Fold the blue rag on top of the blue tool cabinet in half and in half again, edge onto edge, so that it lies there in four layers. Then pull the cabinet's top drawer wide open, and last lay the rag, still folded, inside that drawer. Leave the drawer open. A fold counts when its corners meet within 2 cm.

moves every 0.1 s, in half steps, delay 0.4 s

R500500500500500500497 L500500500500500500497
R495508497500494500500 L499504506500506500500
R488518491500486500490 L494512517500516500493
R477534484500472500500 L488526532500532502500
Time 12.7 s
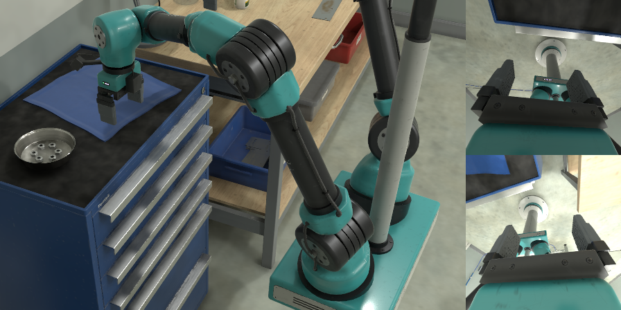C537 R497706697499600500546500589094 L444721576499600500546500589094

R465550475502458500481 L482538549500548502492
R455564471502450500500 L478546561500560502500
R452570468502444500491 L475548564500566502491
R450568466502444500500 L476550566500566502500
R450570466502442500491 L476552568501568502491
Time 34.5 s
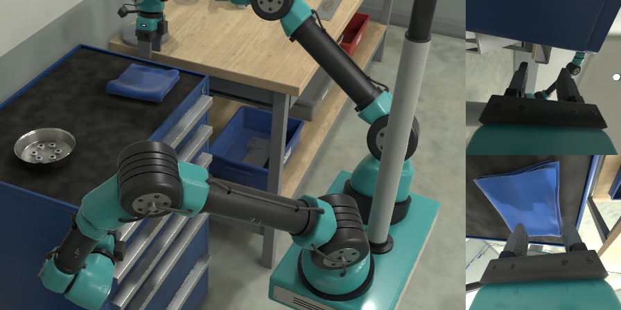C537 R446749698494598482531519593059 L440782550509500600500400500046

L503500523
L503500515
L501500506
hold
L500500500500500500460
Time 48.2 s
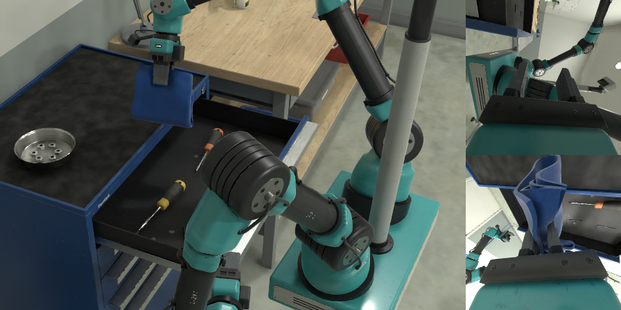C537 R465735624492588454528546584015 L510765501509500600500400500052

R543516411497498497500
R543524409497500497500
R543528411497500497500
R543528411
R541528413497500497500
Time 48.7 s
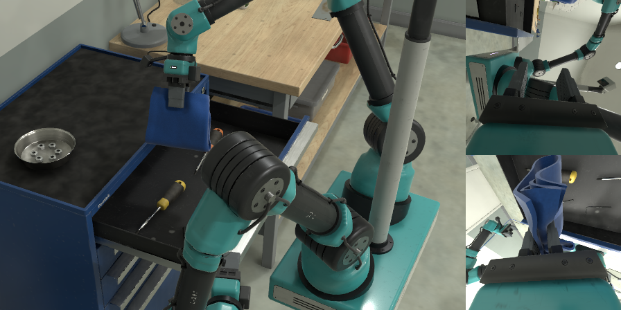C537 R476737601494588452529547583015 L510765501509500600500400500052

R540534417
R535542428
R526556449496500499500
R515570471
R505582489496500501500
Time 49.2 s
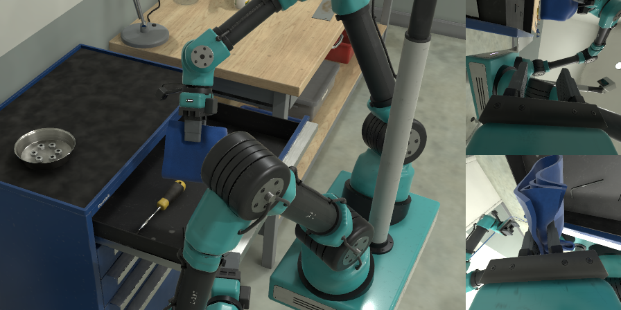C537 R489747574496587450529549582015 L510765501509500600500400500052

R502586500494500501500
R503582513494502501500
R507572522493502503500
R509560533489502504500
R511550540489502504500
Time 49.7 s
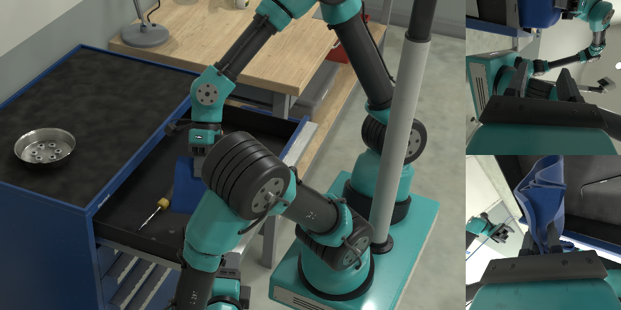C537 R491765569497585447529551581015 L510765501509500600500400500052

R512540544489500502500
R514538544491500502500
R512534544
R511530542
R511528540
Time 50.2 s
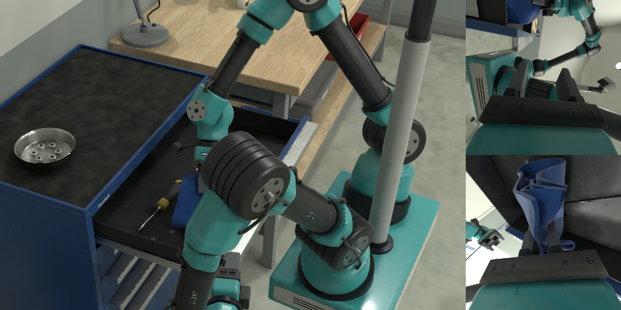C537 R494783579494579439529560575015 L510765501509500600500400500052

R510524535
R506518526498500500500
R504512517
R502506509
R501502502
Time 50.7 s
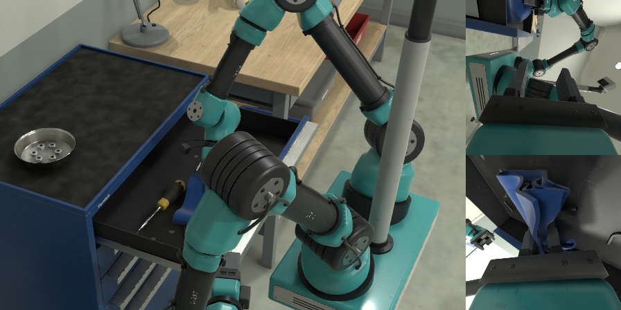C537 R497791590493579439528561574015 L510765501509500600500400500052

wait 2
R500498502
R500498502500500500510
R501496504
R503496507500500500508
R502494509
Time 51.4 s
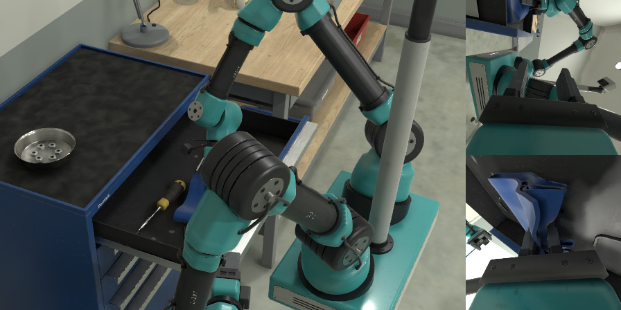C537 R498792592493578438528561574015 L510765501509500600500400500052

R502492509500500500510
R503486515504500501500
R505478522508500500506
R508466527513498497500
R507456530518498494504
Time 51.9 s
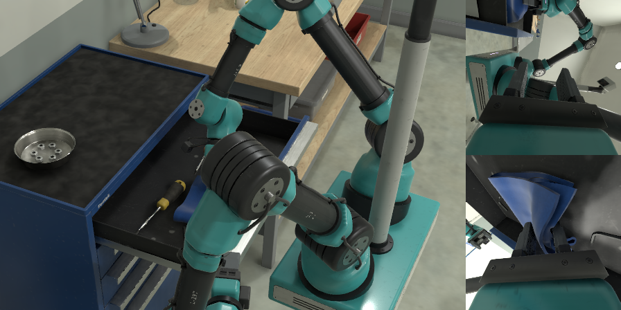C537 R498790594493578438528561574039 L510765501509500600500400500052

R506448526522498493500
R505442515526496494503
R500436502528496492500
R497432493531496491503
R496434491531496491500
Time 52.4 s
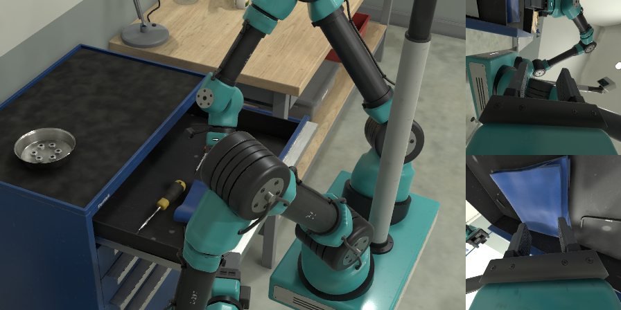C537 R500780601497586450529549582049 L510765501509500600500400500052

R496438489530496493500
R498454491522496495500
R499470496513498497500
R498486500507500497500
hold
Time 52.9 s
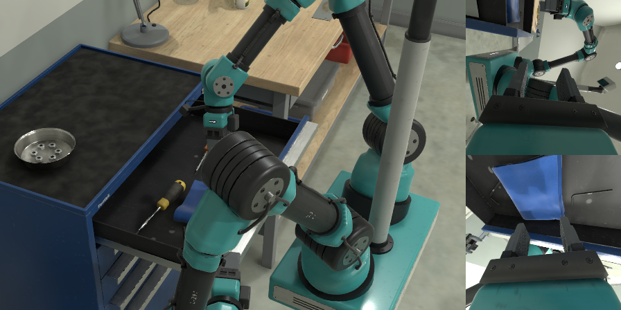C537 R500764600505596473529525592055 L510765501509500600500400500052

R500500500
hold
hold
hold
hold
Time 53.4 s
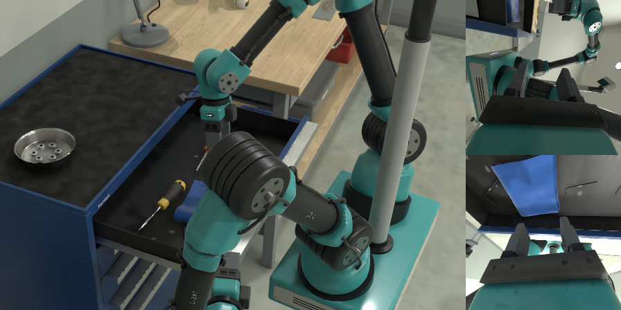C537 R500758599507598482529515595055 L510765501509500600500400500052

hold
hold
hold
hold
hold
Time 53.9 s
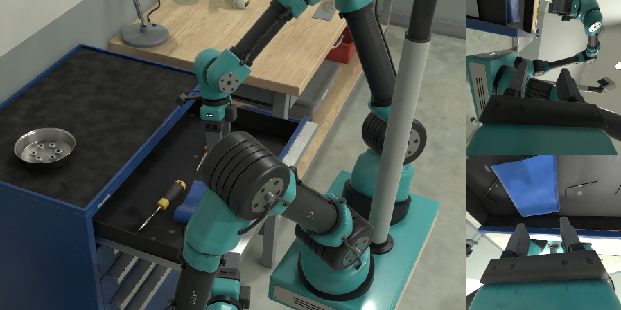C537 R500758599507598482529515595055 L510765501509500600500400500052

hold
hold
hold
hold
hold
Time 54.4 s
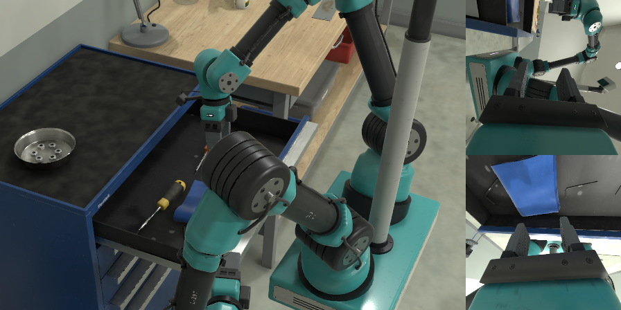C537 R500758599507598482529515595055 L510765501509500600500400500052

done
